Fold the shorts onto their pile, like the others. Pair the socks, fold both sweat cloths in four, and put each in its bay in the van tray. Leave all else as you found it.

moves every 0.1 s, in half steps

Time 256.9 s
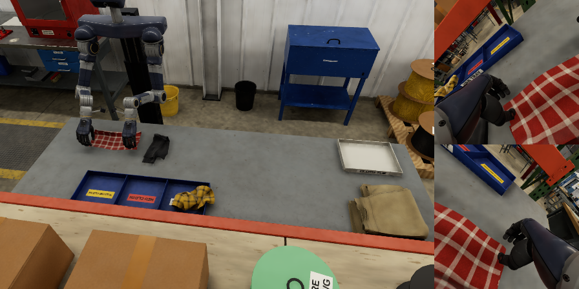C545 R309786552500600498488498401033t516525624i521572625m504573625r488572622l473574609e274762643 L367787546500600499512501599034t515476624i521427625m504427625r488428621l473426610e397768639

R508512509t500501500i500499500m500499500 L504512507t500500501i500502500m500503500
R508510509500498500500t500507499i500496500m500497500r500498500l500498500 L504510507t500496500i500502500m500501500r500502500
R506508508t500497500i500501500m500500501 L505508506t501489497i500506499m500503499
R503506505t500496501i500499500m500498500 L503506503500498500500t500499500i500500501m500500501
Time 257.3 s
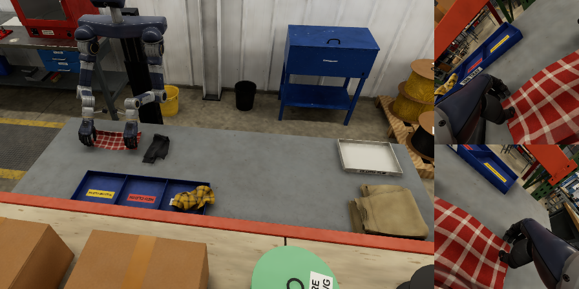C545 R310789554500600498488498401025t516530623i521569625m504570625r488570622l473572609e275763645 L368789548500600498511502599025t516471623i521431625m504430624r488430621l473427610e397769641

Ri500501500m500499500 Lt500494499i500503500m500502500
R501500502 Lt499509502i500498501m500500501
Li500499500
hold
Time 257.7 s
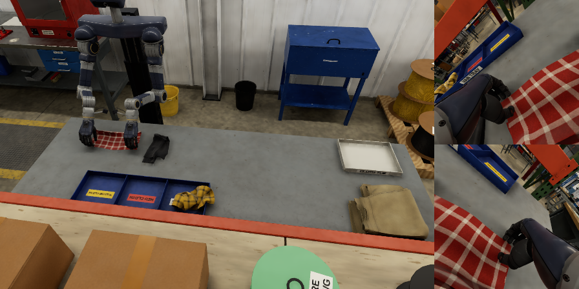C545 R310790554500600498488498401030t515525624i521569625m504569625r488570622l473572609e275764645 L368790548500600498510502599026t515473624i521432625m504431625r488430621l473427610e397769642

hold
R499502502 L502502507498500501500
R501508504 L501508511496500501500
R501510504 L502510509
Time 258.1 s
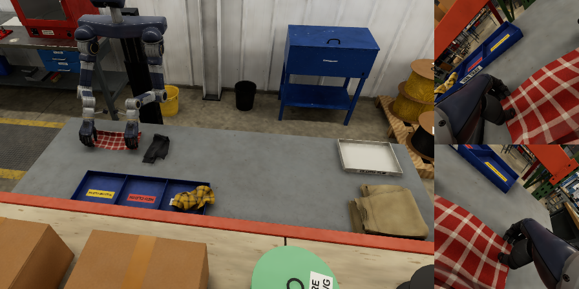C545 R310790554500600498488498401030t515525625i521570625m504569625r488570622l473572609e275764646 L368790548500600497510503599030t515475624i521431625m504430625r488430621l473427610e398770644

R499508502 L499508502
R499508502 L500510500
R499510502 L499512502500500500500
Rt499499500
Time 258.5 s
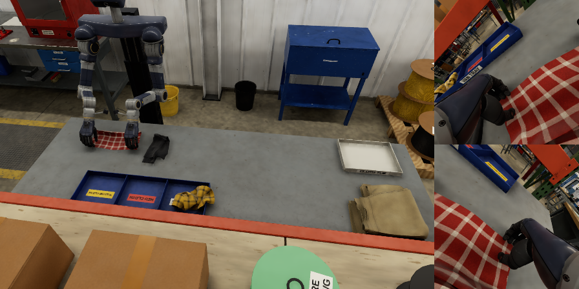C545 R310791554500600497488497401030t515525624i521570625m504569625r488570622l473572609e275764646 L368791549500600496510504599030t515475624i521431625m504430625r488430621l473427610e398770644

Rt499502500i500497500m500497500r500498500l500497500 L502510501t500498501i500502500m500503500r500502500l500503500
Rt500508498m500498499r500495500l500495500 Lt501495499i500503499m500502499r500505500l500506500
Rt501517496i500493499m500496499 Lt501498500i500502500m500502500r500502500l500502499
Rt502523493i500490497m500495498r500496500l500496500 Lt501493499i500504500m500502500r500505500l500505499
